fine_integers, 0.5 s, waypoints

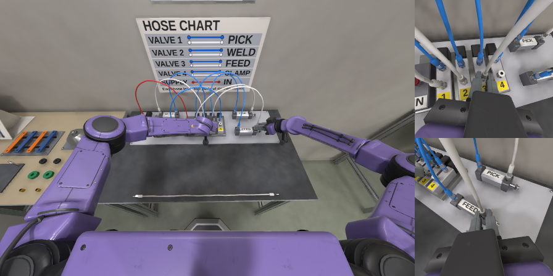R 635 -290 81, 56 47 -68, 65 -76 1, 13. L 653 -26 86, 69 -24 -68, -32 -95 0, 13. Base. Head 0 54. Camera 120 0 684, 58 0 -81, 0 -100 0
63522,-29038,8114,-24890,-9316,-10909,1313,65321,-2596,8625,27278,-4542,11858,1311,0,0,0,14,9495

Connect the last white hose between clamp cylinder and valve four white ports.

63333,-29145,8207,-25078,-9415,-10484,2611,65089,-2505,8920,27419,-4582,11658,2611,-3,0,1,-13,9479
